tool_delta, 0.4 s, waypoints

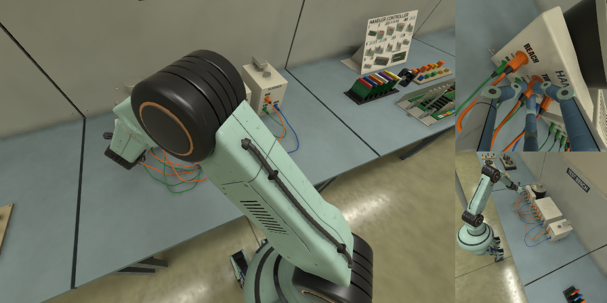R -331 545 451, -25 64 73, 71 -39 59, 14, tips 0 -17 146, 10 5 145, -14 8 146. Base. Head -22 55. Camera 669, 0 82 57, 100 0 0

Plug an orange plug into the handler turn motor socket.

R499501503500500500486t500504498i500500500m504495498
